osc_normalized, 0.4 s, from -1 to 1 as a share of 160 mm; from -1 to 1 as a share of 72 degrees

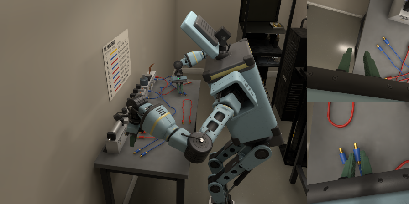R 385 -415 31, -15 36 -92, 92 39 0, 13. L 486 446 187, 17 0 -99, 2 -100 0, 28. Base. Camera 148 1340 916, 22 -85 -48, -97 -23 -4

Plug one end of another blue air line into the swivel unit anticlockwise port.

[0.058, -0.040, 0.343, 0.011, -0.002, -0.245, 0.99, 0.000, 0.000, 0.000, 0.000, 0.000, 0.000, 0.49, 0.000, 0.000, 0.000]
